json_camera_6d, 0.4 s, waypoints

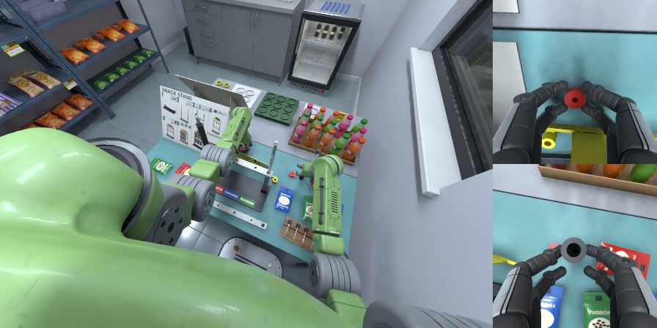R 291 39 794, 9 11 99, 98 18 -11, 24, tips 19 -20 147, 18 20 147, -18 21 147, -18 -22 147. L -22 -92 971, 0 51 86, 91 36 -21, 19, tips 18 17 147, 18 -18 146, -18 -18 147, -18 17 147. Base. Camera 804, 0 -51 -86
{"right": {"position": [0.291, 0.039, 0.794], "rotation": [0.190, -0.978, 0.087, 0.978, 0.180, -0.109], "gripper": 0.024, "thumb": [0.019, -0.020, 0.147], "index": [0.018, 0.020, 0.147], "middle": [-0.018, 0.021, 0.147], "ring": [-0.018, -0.022, 0.147]}, "left": {"position": [-0.022, -0.092, 0.971], "rotation": [0.414, -0.780, 0.469, 0.910, 0.358, -0.209], "gripper": 0.019, "thumb": [0.018, 0.017, 0.147], "index": [0.018, -0.018, 0.146], "middle": [-0.018, -0.018, 0.147], "ring": [-0.018, 0.017, 0.147]}, "base": [0.000, 0.000, 0.000]}

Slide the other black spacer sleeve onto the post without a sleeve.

{"right": {"position": [0.291, 0.039, 0.794], "rotation": [0.189, -0.978, 0.084, 0.978, 0.180, -0.109], "gripper": 0.019, "thumb": [0.019, -0.018, 0.146], "index": [0.018, 0.018, 0.147], "middle": [-0.018, 0.013, 0.147], "ring": [-0.018, -0.014, 0.147]}, "left": {"position": [-0.023, -0.092, 0.971], "rotation": [0.406, -0.788, 0.463, 0.914, 0.348, -0.209], "gripper": 0.004, "thumb": [0.018, 0.009, 0.147], "index": [0.018, -0.010, 0.147], "middle": [-0.018, -0.010, 0.147], "ring": [-0.018, 0.010, 0.147]}, "base": [0.000, 0.000, 0.000]}
